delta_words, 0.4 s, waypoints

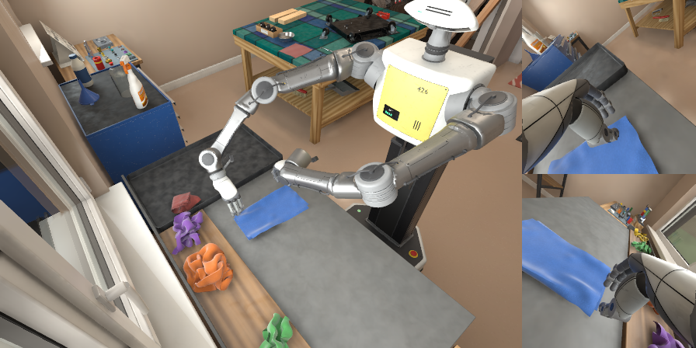R -176 986 775, 3 100 -5, 55 -6 -84, 32, tips 15 27 134, 25 75 135, 7 76 135, -11 75 132. L 42 993 917, 2 100 -2, 56 -3 -83, 30, tips 15 -28 134, 25 -73 136, 6 -73 135, -12 -74 131. Base. Camera 1061, -5 72 70, 100 7 0

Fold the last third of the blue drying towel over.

R right 35 down 12 away 24 tipaway 0 close 25t501512497i499492498m500495499r500499500 L left 2 down 17 away 4 tipaway 1 tipleft 1 open 1t500500501i500500500m500501500r500501500 B500500500
